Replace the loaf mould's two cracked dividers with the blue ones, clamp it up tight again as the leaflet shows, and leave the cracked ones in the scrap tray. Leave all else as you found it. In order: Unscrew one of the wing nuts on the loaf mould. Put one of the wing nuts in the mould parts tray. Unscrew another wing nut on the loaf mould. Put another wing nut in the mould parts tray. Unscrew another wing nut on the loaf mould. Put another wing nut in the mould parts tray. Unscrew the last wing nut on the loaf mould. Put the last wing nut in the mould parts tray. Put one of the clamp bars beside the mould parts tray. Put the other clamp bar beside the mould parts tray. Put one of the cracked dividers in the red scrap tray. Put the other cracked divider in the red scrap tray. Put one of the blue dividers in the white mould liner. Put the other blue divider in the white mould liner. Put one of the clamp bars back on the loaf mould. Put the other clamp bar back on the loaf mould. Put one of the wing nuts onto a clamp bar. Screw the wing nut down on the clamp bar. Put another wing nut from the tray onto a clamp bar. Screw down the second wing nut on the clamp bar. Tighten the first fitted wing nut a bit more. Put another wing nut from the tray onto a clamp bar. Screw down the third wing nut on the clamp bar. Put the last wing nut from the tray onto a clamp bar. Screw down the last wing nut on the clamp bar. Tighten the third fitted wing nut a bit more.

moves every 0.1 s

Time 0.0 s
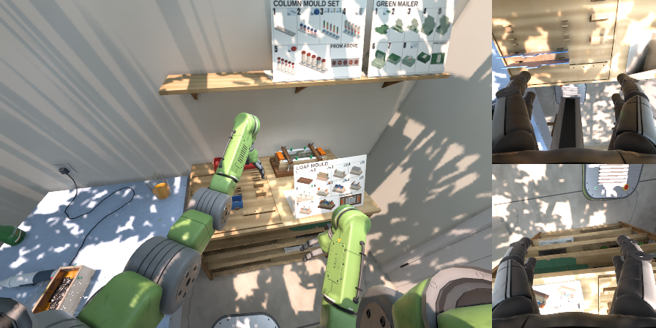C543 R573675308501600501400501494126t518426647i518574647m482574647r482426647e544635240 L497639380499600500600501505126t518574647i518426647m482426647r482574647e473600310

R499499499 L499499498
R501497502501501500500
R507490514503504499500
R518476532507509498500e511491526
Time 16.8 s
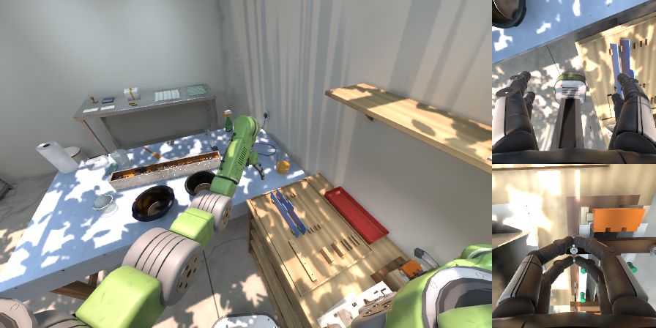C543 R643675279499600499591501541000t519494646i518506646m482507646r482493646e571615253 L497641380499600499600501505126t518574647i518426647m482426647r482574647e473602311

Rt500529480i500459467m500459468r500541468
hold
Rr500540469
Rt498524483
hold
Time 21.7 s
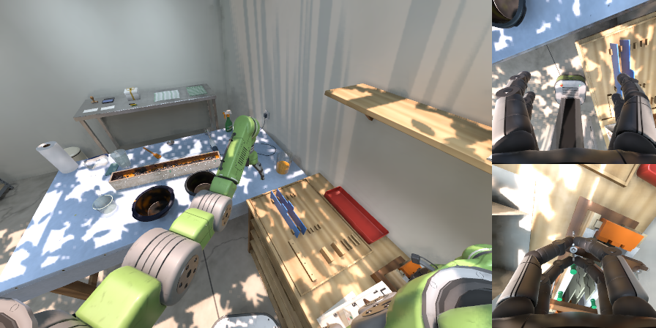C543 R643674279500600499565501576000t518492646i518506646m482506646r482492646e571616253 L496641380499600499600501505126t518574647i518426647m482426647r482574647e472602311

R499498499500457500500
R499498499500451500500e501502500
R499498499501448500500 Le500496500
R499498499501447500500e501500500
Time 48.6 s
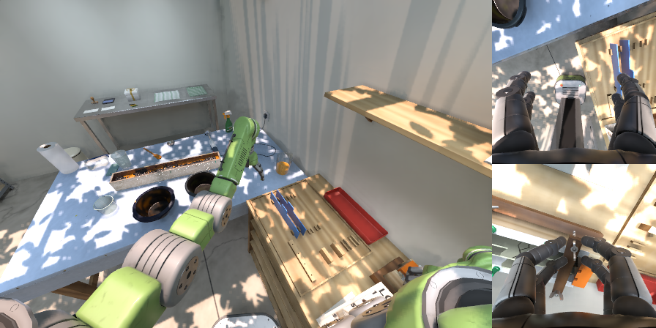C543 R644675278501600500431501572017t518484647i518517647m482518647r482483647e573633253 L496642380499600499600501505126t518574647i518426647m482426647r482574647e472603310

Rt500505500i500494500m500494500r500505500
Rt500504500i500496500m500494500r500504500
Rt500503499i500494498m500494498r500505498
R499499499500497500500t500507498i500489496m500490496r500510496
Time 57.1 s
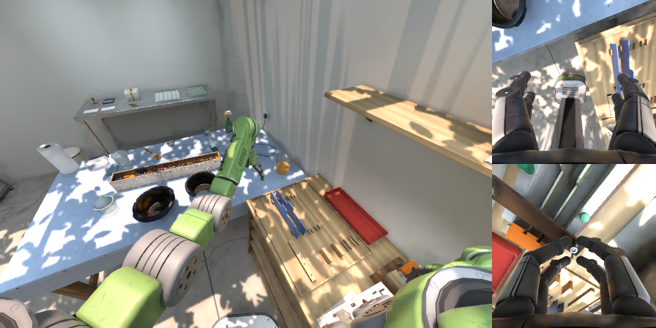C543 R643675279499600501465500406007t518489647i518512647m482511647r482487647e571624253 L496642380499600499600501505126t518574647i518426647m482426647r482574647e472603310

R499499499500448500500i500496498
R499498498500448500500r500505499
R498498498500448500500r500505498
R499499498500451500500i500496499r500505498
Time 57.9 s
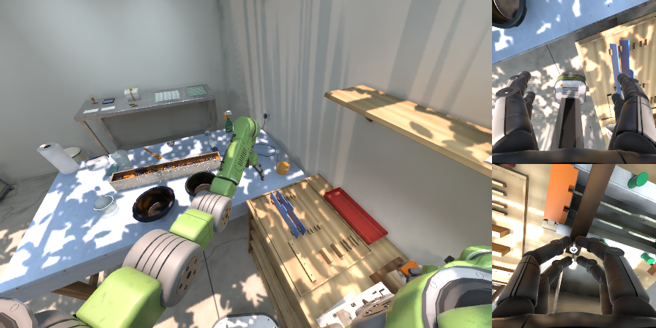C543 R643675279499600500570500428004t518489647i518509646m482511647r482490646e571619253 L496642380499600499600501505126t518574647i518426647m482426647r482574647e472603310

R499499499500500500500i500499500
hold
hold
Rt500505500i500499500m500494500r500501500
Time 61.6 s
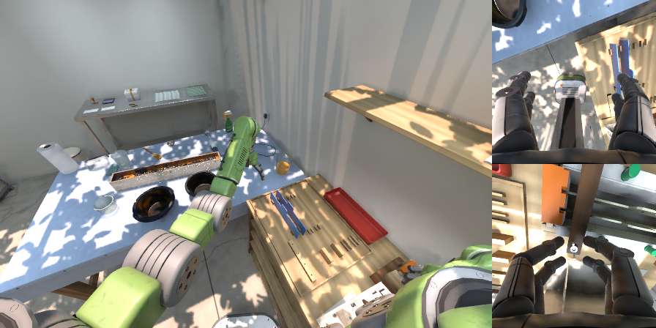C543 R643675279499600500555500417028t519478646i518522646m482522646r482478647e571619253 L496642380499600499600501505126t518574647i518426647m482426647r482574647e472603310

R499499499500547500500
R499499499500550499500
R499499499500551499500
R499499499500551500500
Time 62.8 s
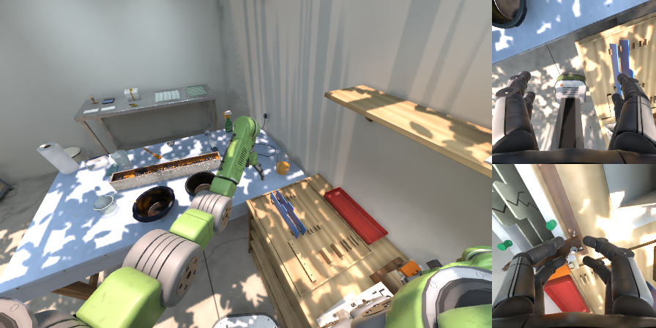C543 R644675279500600500400500504028t519478646i518522646m482522646r482478647e573630253 L496642380499600499600501505126t518574647i518426647m482426647r482574647e472603310

R499499499500551500500
R499499499500546500500
R499499499500540500500
R499500499500525500500
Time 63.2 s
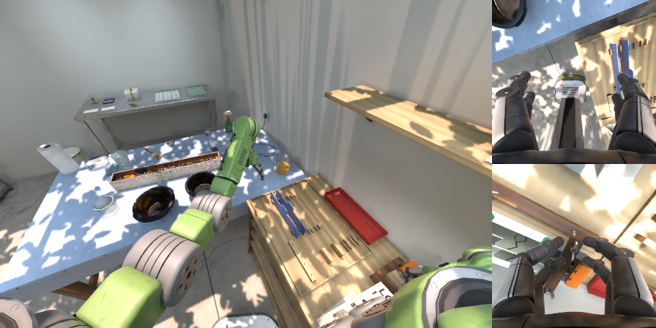C543 R644675278501600500424500566028t519478646i518522646m482522646r482478647e573633253 L496642380499600499600501505126t518574647i518426647m482426647r482574647e472603310

R499499499500510500500
R499499499500502500500
hold
Ri500499500m500499500r500501500
Rt500506500i500493500m500494500r500507500
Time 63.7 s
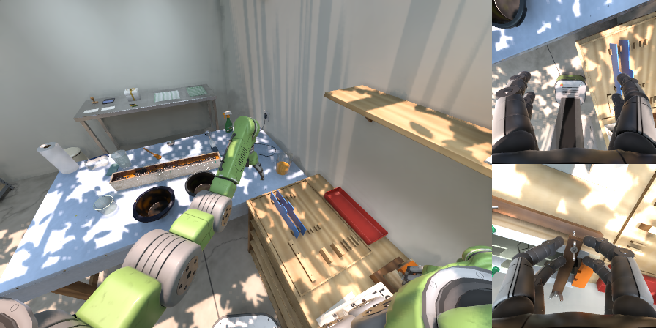C543 R644675278501600500431501572028t519478646i518521646m482522646r482478647e573633254 L496642380499600499600501505126t518574647i518426647m482426647r482574647e472603310

Rt500511500i500489500m500489500r500511500
Rt500503500i500498500m500498500r500502500
Rt500503499i500493498m500493498r500507498
Rt500502500i500497500m500498500r500503500
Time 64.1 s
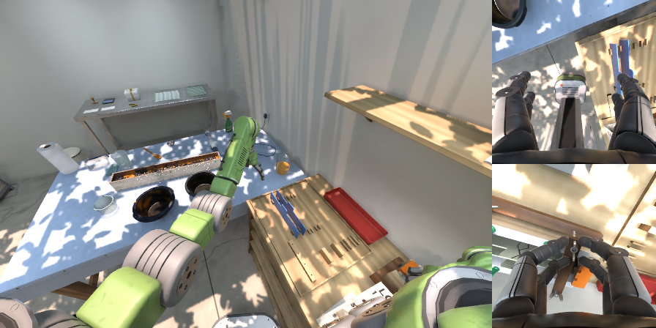C543 R644675278501600500431501572014t519484646i518515646m482515646r482485646e573633254 L496642380499600499600501505126t518574647i518426647m482426647r482574647e472603310

Rt500502500i500497500m500498500r500503500
Rt500504499i500495498m500495498r500506498
Rt500502501i500499501m500498501r500501501
Rt500501500i500498500m500499500r500502500
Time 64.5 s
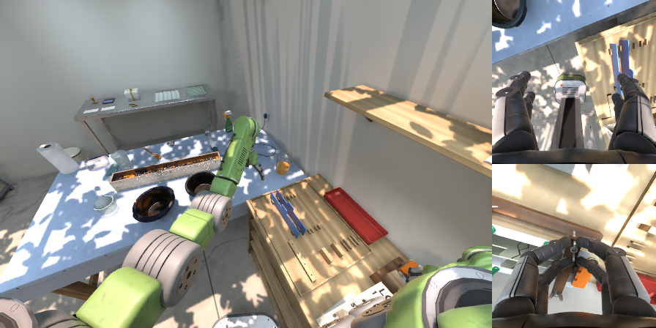C543 R644675278501600500431501572006t519489646i518510645m482510645r482490646e573633254 L496642380499600499600501505126t518574647i518426647m482426647r482574647e472603310

Rt500503499i500494498m500496499r500506498
Rt500508496i500487494m500488495r500513494
R499499499500499500500t500508497i500487494r500513494
R499498499500488500500
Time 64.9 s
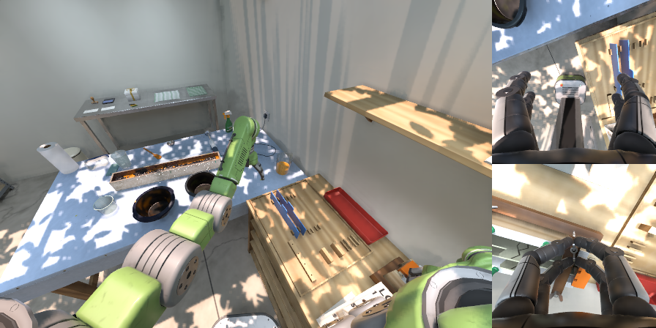C543 R644675278500600500431500572000t519492644i518507645m482507644r482492645e573633253 L496642380499600499600501505126t518574647i518426647m482426647r482574647e472603310

R499498498500474499500i500490496
R499498498501461499500
R499498499501453500500
R499498499500449500500t500503499m500492497r500510496
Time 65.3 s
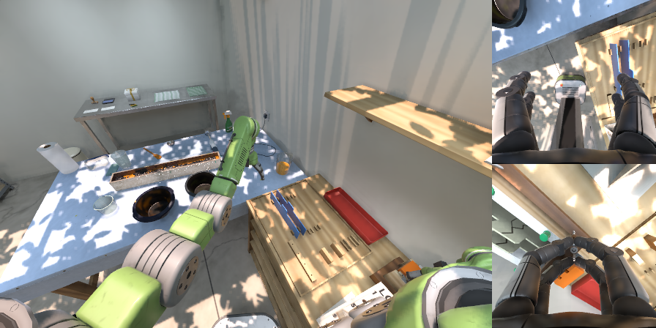C543 R644675278501600501404500529000t519493645i518507645m482507645r482492645e573631253 L496642380499600499600501505126t518574647i518426647m482426647r482574647e472603310

R499498499500449500500i500491497m500493498r500508497
R499498498500448500500t500502499i500492497m500494498
R499498498500448500500t500501499i500494497m500496498r500506497
R499499499500448499500t499500500i500497498m500498499r500504498
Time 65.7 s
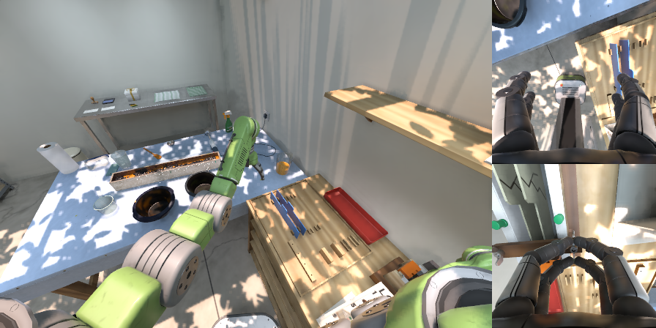C543 R644675279500600501410500456000t519492645i518507646m482507645r482492646e572628253 L496642380499600499600501505126t518574647i518426647m482426647r482574647e472603310

R499499499500449499500t500499500i500498499m500500499r500503499
R499498499501448500500t500501500i500497499m500498499r500504499
R499498498500448500500t500503499i500493497m500495498r500507497
R499498498500449500500t500505498i500491496m500492497r500510496
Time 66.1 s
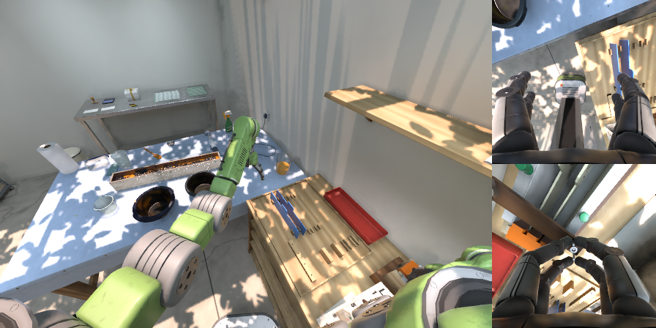C543 R643675279500600501464500407000t518491645i518508645m482508645r482491646e571625253 L496642380499600499600501505126t518574647i518426647m482426647r482574647e472603310

R499499499500449500500i500493497m500494498r500509496
R499498499500448500500t500503499i500495498m500497499r500507497
R499498499500448500500t500501500i500496499m500498499r500505498e499488500
R499499498501453500500i500497499m500499499r500504498
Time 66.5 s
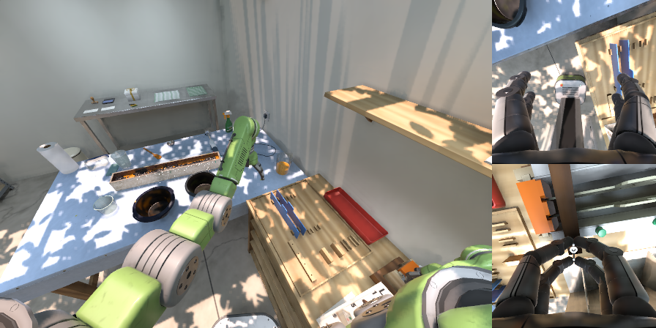C543 R643675279499600500537500407000t518492645i518507646m482508645r482492646e571621253 L496642380499600499600501505126t518574647i518426647m482426647r482574647e472603310

R498499498501461500500t500499500i500498499m500499500r500503499
R499499498500475500500i500499499m500501500r500502499
R499499499t500499500i500500499r500501499
R499499499500498500500i500499500r500503499
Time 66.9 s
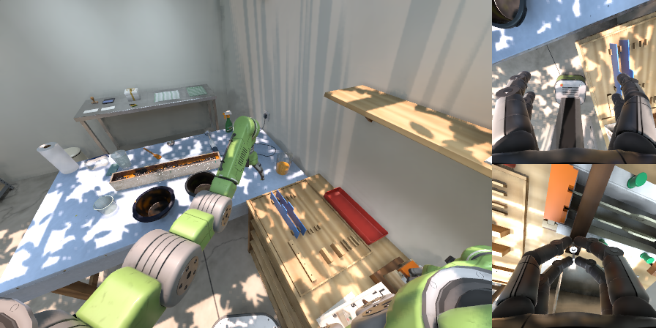C543 R643675279499600500569500428002t518490646i518508645m482508645r482491646e571619252 L496642380499600499600501505126t518574647i518426647m482426647r482574647e472603310

Rt500503499i500494498m500496498r500507497
Rt500505498i500491496m500492497r500510496
Rt500502498i500495497m500496498r500506497
Rt500494500i500505500m500505501r500496500
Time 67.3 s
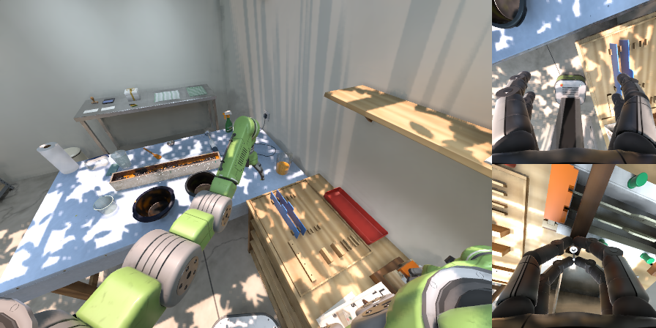C543 R643675279499600500569501428000t518491645i518507645m482507645r482492646e571619253 L496642380499600499600501505126t518574647i518426647m482426647r482574647e472603310

Rt500488501i500514501m500513502r500488501
Rt500488502i500515502m500514502r500486501
hold
hold
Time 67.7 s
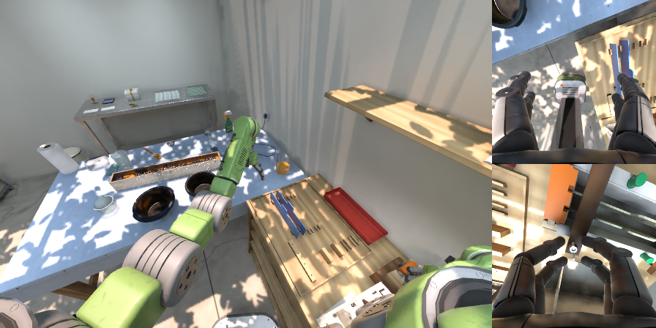C543 R643675279499600500569501428026t518479646i518520646m482520646r482480646e571619253 L496642380499600499600501505126t518574647i518426647m482426647r482574647e472603310

Ri500502500r500498500
R499499499500501500500
R499499499500512500500
R499499499500526500500
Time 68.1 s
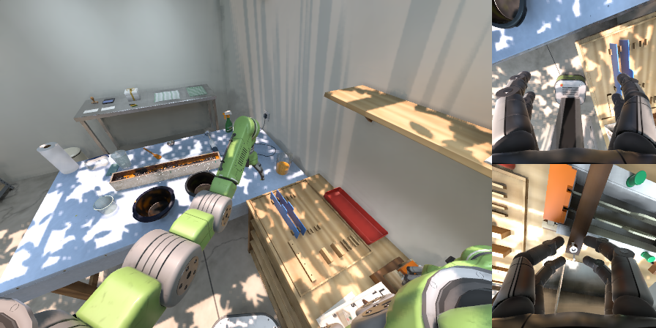C543 R643675279499600500564501424028t518478647i518522647m482522647r482478646e571619253 L496642380499600499600501505126t518574647i518426647m482426647r482574647e472603310

R499499499500539500500
R499499499500546500500
R499499499500550500500
R499499499500552500500
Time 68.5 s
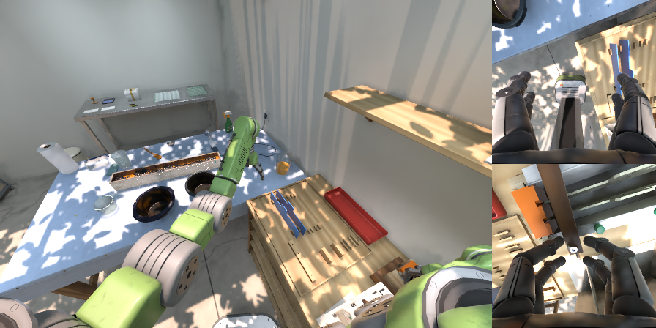C543 R643675279499600500507500400028t518478647i518522647m482522647r482478646e571622253 L496642380499600499600501505126t518574647i518426647m482426647r482574647e472603310

R499499499500552499500
R499499499500552499500
R498499499500551500500
R499499499500551500500
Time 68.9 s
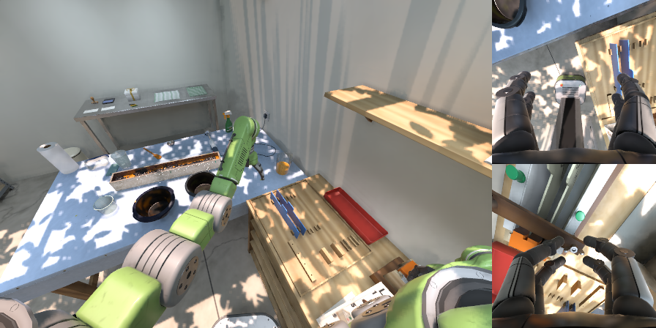C543 R643675279500600501445501417028t518478647i518522647m482522647r482478646e572625253 L496642380499600499600501505126t518574647i518426647m482426647r482574647e472603310

R499499499500552500500
R499499499500552500500
R499499498500551500500
R499499498500551500500
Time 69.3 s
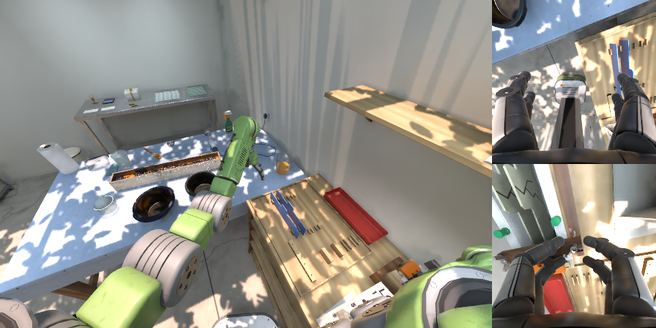C543 R644675279501600501401501486028t518478647i518522647m482522647r482478646e572629253 L496642380499600499600501505126t518574647i518426647m482426647r482574647e472603310

R499500499500552500500
R499499499500551500500
R499499499500546500500
R499499499500539500500
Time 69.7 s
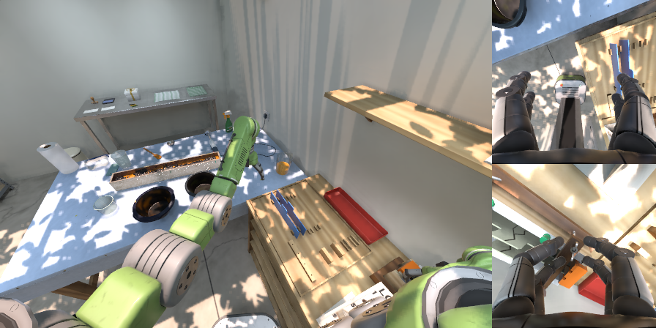C543 R644675278501600500416501555028t518478647i518522647m482522647r482478646e573632253 L496642380499600499600501505126t518574647i518426647m482426647r482574647e472603310

R499499499501525500500
R499499499500510500500
R499499499500502500500
hold
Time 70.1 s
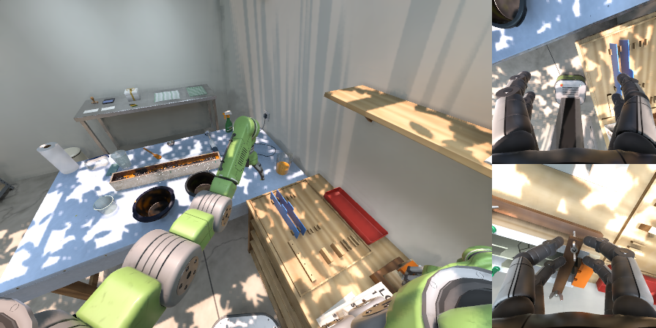C543 R644675278501600500431501572028t518478647i518522647m482522647r482478646e573633253 L496642380499600499600501505126t518574647i518426647m482426647r482574647e472603310

Rt500502500i500499500m500498500r500501500
Rt500508500i500493500m500493500r500507500
Rt500509500i500491500m500492500r500509500
Rt500504498i500494498m500494498r500506498
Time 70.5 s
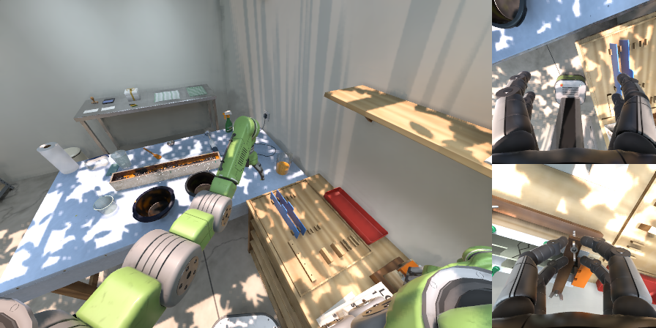C543 R644675278501600500431501572015t518486647i518516647m482516647r482484647e573633253 L496642380499600499600501505126t518574647i518426647m482426647r482574647e472603310

Rt500501500i500499500m500499500r500501500
Rt500503500i500496500m500496500r500504500
Rt500503501i500498501m500497501r500502501
Rt500503500i500496500m500496500r500504500
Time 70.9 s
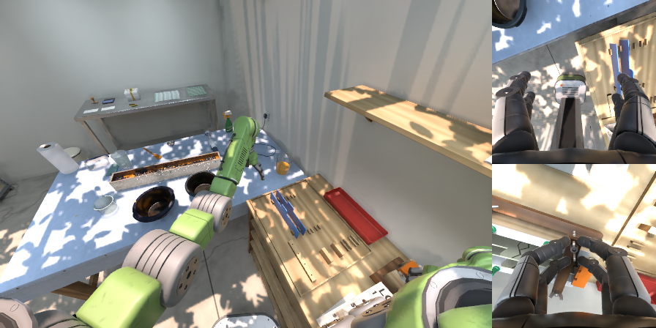C543 R644675278501600500431501572009t518488647i518513646m482513647r482487646e573633253 L496642380499600499600501505126t518574647i518426647m482426647r482574647e472603310

Rt500502499i500497499m500497499r500503499
Rt500501500i500499500m500499500r500501500
R499499499500499500500t500502499i500498499m500498499r500502499
R499499499500488500500t500505499i500494498m500493498r500506498
R499499499500474500500t500508497i500488495m500488495r500511495
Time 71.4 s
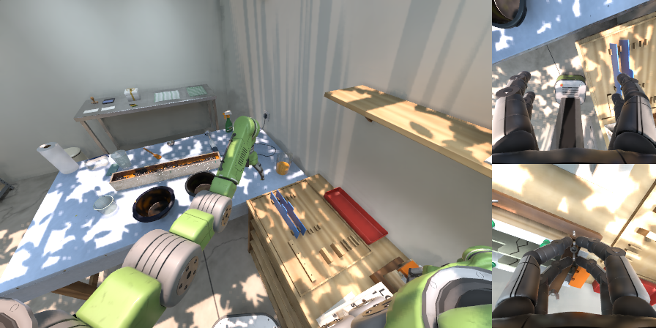C543 R644675278501600500423501564002t518492645i518509645m482508645r482491645e573633253 L496642380499600499600501505126t518574647i518426647m482426647r482574647e472603310

R499499498500462500500t500507497m500489495r500511495
R499499498500453500500t500496502i500502502m500504502r500498502
R499499498500449500500t500494502i500503502m500506502
R499498499500448500500t500494502i500503502m500506503r500497502
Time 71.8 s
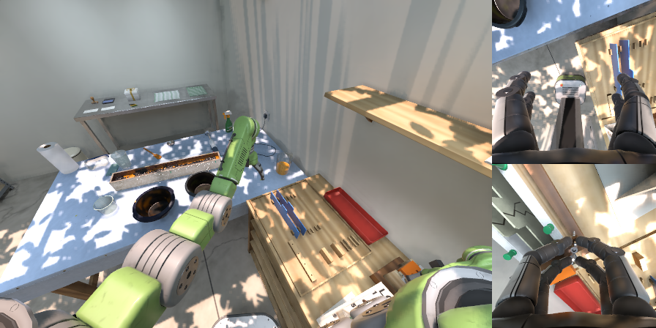C543 R644675278500600500400500502006t518489647i518512647m482510646r482488647e573630253 L496642380499600499600501505126t518574647i518426647m482426647r482574647e472603310

R499499499501448500500t500498501m500503501r500499501
R499499499501448500500t500501500m500500501
R499499499500449500500m500499500
R498499499500449499500i500498499r500503499
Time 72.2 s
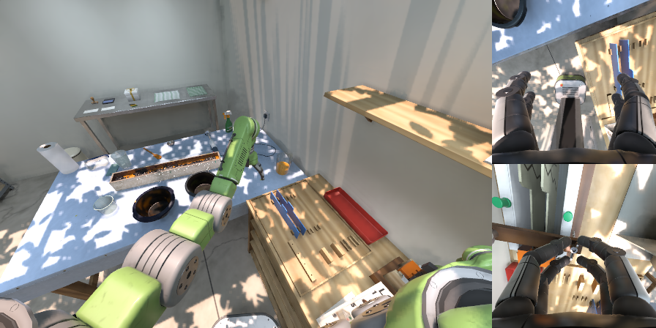C543 R644675279500600500425500433008t518489647i518513648m482511647r482486648e572627253 L496642380499600499600501505126t518574647i518426647m482426647r482574647e472603310

R498499499500448499500i500497499m500499499r500504499
R498499499500448500500r500505498
R499499499500449500500i500496499
R499499498500448500500r500506498
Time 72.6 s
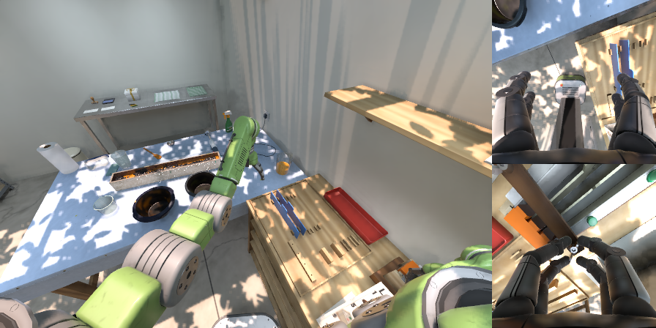C543 R643675279499600500491500400008t518489647i518513648m482510646r482486648e571624253 L496642380499600499600501505126t518574647i518426647m482426647r482574647e472603310

R499499499500448500500i500495498r500506497e499488500
R499498499500449500500r500507497
R499498499501454500500i500495498
R499498498501460500500i500495498r500507498
